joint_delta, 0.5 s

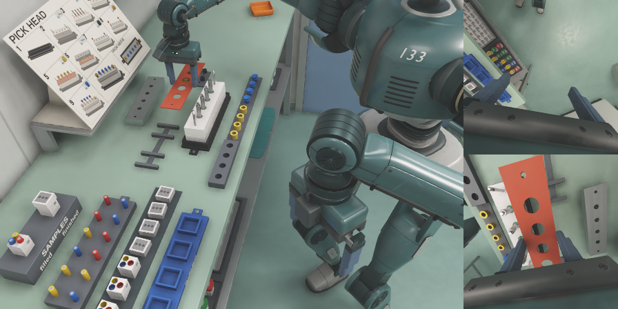R joints 107 85 -107 104 -89 90 -26, 389 -459 135, 0 0 -100, 71 -71 1, 57. L joints 99 46 -77 96 -82 109 -128, 466 229 265, 0 0 -100, 0 100 0, 110. Torso joints 430. Base. Camera 745 491 822, -33 -63 -70, -86 51 -6

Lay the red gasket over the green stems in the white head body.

R496584513718381489634489 B500500500
